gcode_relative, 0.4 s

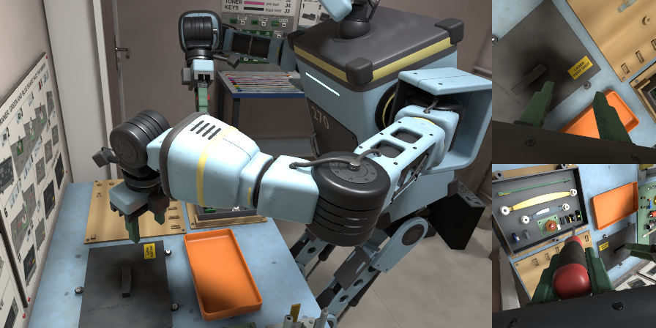R 432 -62 1066, 3 52 -85, 2 85 52, 29. L 582 195 949, -1 -20 -98, -79 -59 13, 50. Base. Camera 599 758 1399, -30 -82 -48, -95 29 9

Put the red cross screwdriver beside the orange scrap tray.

T1 G91 G1 X0.0 Y-0.2 Z-0.4 A-0.4 B0.2 C0.0 S0.1
T2 G91 G1 X-36.6 Y-43.0 Z30.1 A-6.1 B13.0 C32.7 S50.4
